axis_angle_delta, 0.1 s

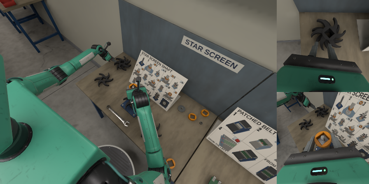R 544 46 254, 53 62 -57, 76 -64 1, 56. L 787 442 88, 54 -23 -81, -38 -93 1, 34. Base. Camera 147 -255 956, 46 30 -83, 57 -82 2

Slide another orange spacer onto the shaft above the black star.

right position: 0.0 0.0 -0.6; gripper: 4.0
left position: 0.0 0.0 0.0
base: 0.0 0.0 0.0
